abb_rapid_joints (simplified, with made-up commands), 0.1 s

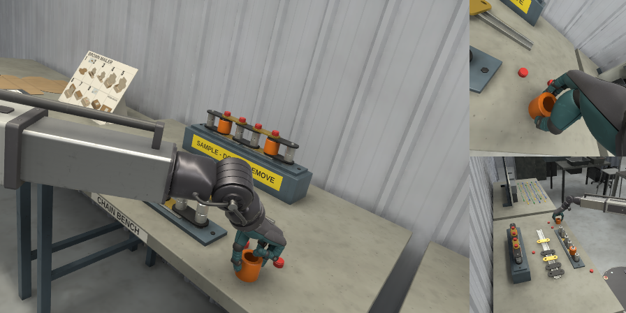R joints 39 87 178 21 -55 -36, 671 -421 883, 0 0 -100, 98 -18 0, 42, tips 15 15 122, 25 72 123, 7 72 123, -8 30 72, -16 30 62. Torso joints 617. Base. Camera 178 -720 1311, 73 59 -35, 68 -71 21
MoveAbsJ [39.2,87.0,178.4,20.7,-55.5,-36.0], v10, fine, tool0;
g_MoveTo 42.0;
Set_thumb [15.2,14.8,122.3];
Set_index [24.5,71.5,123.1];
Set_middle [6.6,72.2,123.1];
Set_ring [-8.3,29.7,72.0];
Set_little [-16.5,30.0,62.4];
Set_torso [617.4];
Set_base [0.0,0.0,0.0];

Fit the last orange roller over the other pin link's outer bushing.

MoveAbsJ [38.5,88.8,170.8,19.9,-56.8,-34.5], v400, fine, tool0;
g_MoveTo 27.4;
Set_thumb [17.2,37.8,117.1];
Set_index [22.9,59.6,121.0];
Set_middle [6.3,60.2,119.8];
Set_ring [-8.4,29.0,69.0];
Set_little [-15.5,29.8,60.1];
Set_base [0.0,0.1,0.0];
